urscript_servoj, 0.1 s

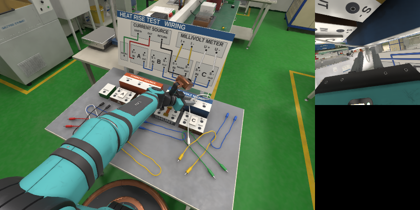R joints 8 -9 129 -85 44 109, 621 -234 901, 49 -77 -41, 84 54 0, 26. Camera 67 -167 1484, 64 13 -76, 21 -98 2
servoj([0.1376, -0.1488, 2.2506, -1.4894, 0.7689, 1.9105])
rq_move(195)

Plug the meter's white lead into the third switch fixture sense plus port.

servoj([0.0572, -0.2351, 2.2286, -1.2757, 0.8447, 1.7196])
